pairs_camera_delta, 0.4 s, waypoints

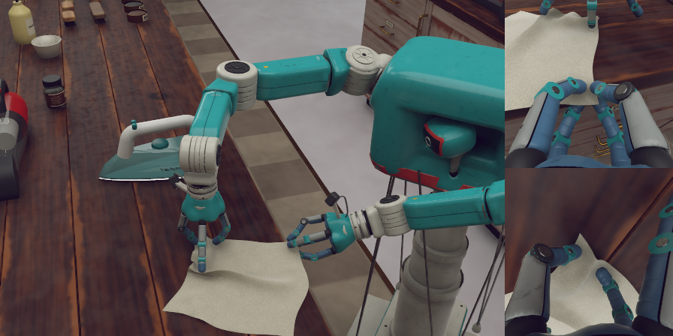R -98 150 1208, 0 83 56, 100 0 1, 27, tips 0 -20 122, 93 0 112, 0 21 122, -96 0 109. L 88 159 1214, -94 29 16, -26 -94 20, 11, tips 0 11 124, 13 0 124, 0 -13 124, -13 0 124. Camera 819, 0 -82 -57

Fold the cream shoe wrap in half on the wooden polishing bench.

R: position x=+6 y=+5 z=+5 rotation rx=+0.4 ry=+0.2 rz=-0.3 grip=-11 thumb thumb_x=+0 thumb_y=+6 thumb_z=+1 index index_x=+4 index_y=+0 index_z=-3 middle middle_x=+0 middle_y=-5 middle_z=+1 ring ring_x=+0 ring_y=+0 ring_z=+0 | L: position x=-1 y=+1 z=+0 grip=-11 thumb thumb_x=+0 thumb_y=-9 thumb_z=-1 index index_x=-8 index_y=+0 index_z=-1 middle middle_x=+0 middle_y=+9 middle_z=-1 ring ring_x=+8 ring_y=+0 ring_z=-1
